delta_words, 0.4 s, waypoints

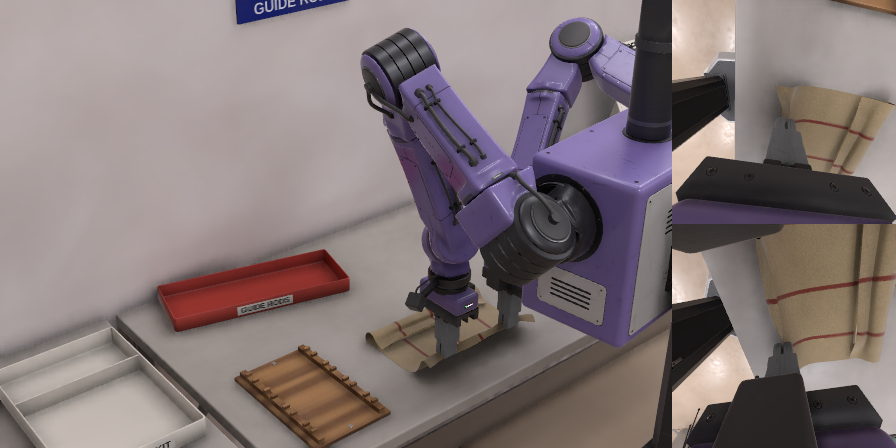R 285 968 1482, -1 100 0, -59 0 81, 2. L 168 969 1399, 0 100 0, -59 0 81, 2. Base. Camera 1815, -1 46 89, 100 2 0

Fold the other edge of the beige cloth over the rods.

R left 16 up 46 away 20 tipaway 0 close 2 L left 16 up 46 away 20 tipaway 0 close 2 B500500500
